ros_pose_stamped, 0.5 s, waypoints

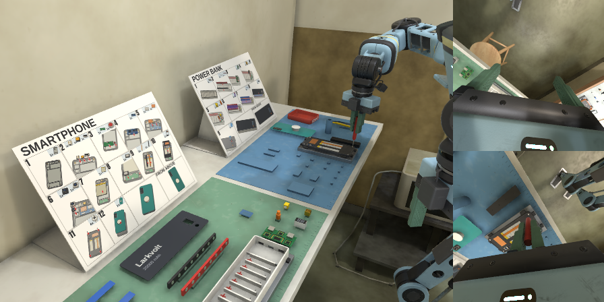R 294 -325 917, -1 0 -100, -74 68 0, 11. L 290 389 1041, 0 0 -100, -25 97 0, 110. Base. Camera 530 855 1418, 16 -87 -46, -98 -17 0
right_pose: {position: {x: 0.2944, y: -0.3247, z: 0.9166}, orientation: {x: 0.403, y: -0.915, z: 0.000, w: 0.003}}
right_gripper: {position: 0.0114}
left_pose: {position: {x: 0.2898, y: 0.3894, z: 1.0408}, orientation: {x: 0.129, y: -0.992, z: -0.001, w: 0.002}}
left_gripper: {position: 0.1100}
base: {forward: 0.0000, left: 0.0000, turn_left: 0.000}

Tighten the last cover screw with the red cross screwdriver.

right_pose: {position: {x: 0.2943, y: -0.3248, z: 0.9160}, orientation: {x: -0.047, y: -0.999, z: 0.000, w: 0.002}}
right_gripper: {position: 0.0038}
left_pose: {position: {x: 0.2903, y: 0.3897, z: 1.0406}, orientation: {x: 0.122, y: -0.993, z: 0.001, w: 0.002}}
base: {forward: -0.0001, left: -0.0004, turn_left: 0.000}
